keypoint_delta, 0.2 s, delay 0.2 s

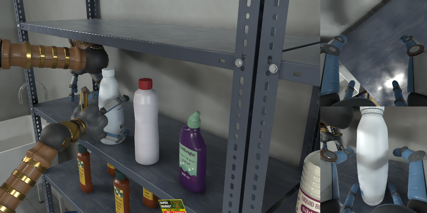R -181 389 1010, 39 10 92, 62 70 -34, 155, tips 0 -88 178, 86 0 179, 1 87 179, -89 0 179. L -383 462 1526, 12 99 2, 80 -9 -59, 195, tips 0 110 179, 110 0 179, 0 -110 179, -110 0 179. Camera 498, 0 34 94, 100 0 0

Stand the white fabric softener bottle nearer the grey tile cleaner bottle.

R498499495497497501502504498t500498500i503500500m500503500r499500500 L499500500501499500501499500
